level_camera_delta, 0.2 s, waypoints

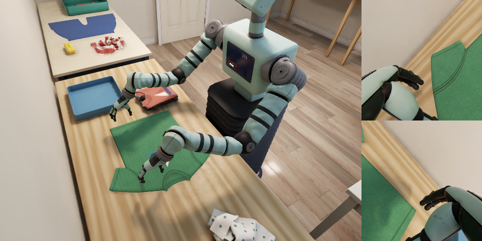R -280 772 827, 1 100 1, -88 1 -47, 70, tips 13 -2 105, 18 80 106, 3 81 105. L -102 773 493, 1 100 0, 88 -1 47, 70, tips 13 2 105, 18 -81 106, 4 -81 105. Base. Camera 851, 1 69 72, 100 -1 0

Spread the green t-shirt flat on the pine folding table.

R500517499500500500499t500500500i500500500m500500500 L500518500500500500499t500500500i500500500m500500500 B500500500
